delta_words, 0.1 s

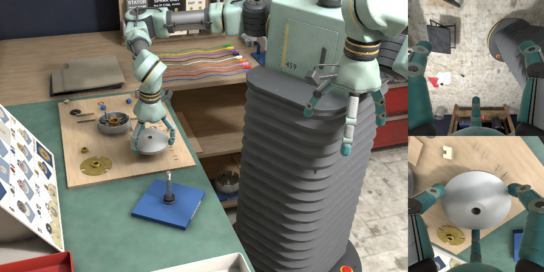R -148 763 1159, -6 99 11, 45 13 -88, 109, tips 0 -62 147, 54 31 147, -54 31 147. L 286 468 770, 0 100 0, -73 0 68, 142, tips 0 82 147, 71 -41 147, -71 -41 147. Base. Camera 1601, 1 54 84, 100 -2 0

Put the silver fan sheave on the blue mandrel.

R right 10 up 33 near 33 tipnear 1 ccw 3 tipright 1 close 15t500523500i469483497m531482497 L right 0 tipaway 0
